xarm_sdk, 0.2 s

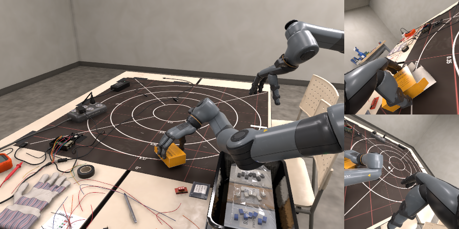R 507 88 275, 0 0 -100, 100 0 0, 96, tips 17 -13 122, 29 106 124, 6 107 125, -18 107 121. L 648 403 44, -1 24 -97, 1 -97 -24, 70, tips 17 -5 124, 28 -92 125, 6 -92 125, -17 -92 121. Camera -150 796 619, 81 -41 -42, -45 -89 0
right.set_servo_cartesian([506.8, 88.2, 275.1, -180.0, 0.0, 90.0])
right.set_gripper_position(850)
right.move_thumb(16.8, -12.6, 122.0)
right.move_index(29.1, 105.9, 123.5)
right.move_middle(5.6, 106.9, 124.6)
right.move_ring(-18.0, 106.8, 121.1)
left.set_servo_cartesian([648.1, 402.5, 44.0, -166.2, 0.2, 0.5])
left.set_gripper_position(623)
left.move_thumb(17.2, -5.0, 123.9)
left.move_index(27.7, -92.0, 125.5)
left.move_middle(5.6, -91.7, 124.7)
left.move_ring(-16.6, -91.8, 120.8)

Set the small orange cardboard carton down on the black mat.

right.set_servo_cartesian([506.3, 88.6, 275.3, -180.0, 0.0, 90.0])
left.set_servo_cartesian([646.2, 402.0, 43.5, -166.2, 0.4, 1.3])
left.set_gripper_position(495)
left.move_thumb(17.3, -16.3, 123.8)
left.move_index(27.7, -85.5, 126.2)
left.move_middle(5.6, -88.6, 124.6)
left.move_ring(-16.5, -89.6, 121.0)
